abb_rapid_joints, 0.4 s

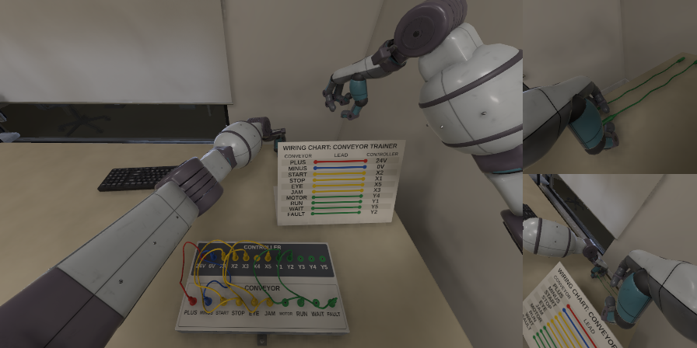R joints 86 45 -32 109 64 -92 16, 751 -228 353, 0 0 -100, 89 45 1, 12, tips 24 35 133, 26 81 135, 9 54 93. L joints 94 -2 -54 27 63 -43 7, 1006 -113 3, -10 -33 -94, -96 27 1, 12, tips 24 -35 133, 26 -81 135, 9 -55 93. Torso joints 416. Base. Head 0 45. Camera 225 0 630, 71 0 -71, 0 -100 0
T_ROB_R: MoveAbsJ [86.1,44.9,-31.6,108.8,63.5,-92.0,16.0], vmax, fine, tool0;
T_ROB_R: g_MoveTo 12.2;
T_ROB_R: Set_thumb [24.0,35.1,133.1];
T_ROB_R: Set_index [26.0,81.1,135.1];
T_ROB_R: Set_middle [8.6,54.3,92.7];
T_ROB_L: MoveAbsJ [93.5,-2.4,-54.2,26.6,63.0,-43.4,7.0], vmax, fine, tool0;
T_ROB_L: g_MoveTo 12.2;
T_ROB_L: Set_thumb [24.2,-35.3,133.2];
T_ROB_L: Set_index [25.8,-81.0,135.1];
T_ROB_L: Set_middle [8.8,-54.8,92.6];
Set_torso [415.9];
Set_base [0.0,0.0,0.0];
Set_head [-0.1,45.1];

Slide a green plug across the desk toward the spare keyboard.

T_ROB_R: MoveAbsJ [86.3,44.9,-31.6,108.7,63.6,-92.1,15.9], vmax, fine, tool0;
T_ROB_R: Set_thumb [24.1,34.4,132.9];
T_ROB_R: Set_index [26.8,81.5,135.3];
T_ROB_R: Set_middle [8.6,54.3,92.8];
T_ROB_L: MoveAbsJ [95.1,-2.6,-60.7,24.0,70.2,-41.3,6.0], vmax, fine, tool0;
T_ROB_L: g_MoveTo 12.0;
T_ROB_L: Set_thumb [24.1,-34.9,133.1];
T_ROB_L: Set_index [25.3,-81.2,135.4];
T_ROB_L: Set_middle [8.8,-54.8,92.7];
Set_torso [414.9];
Set_base [-0.2,0.0,0.0];
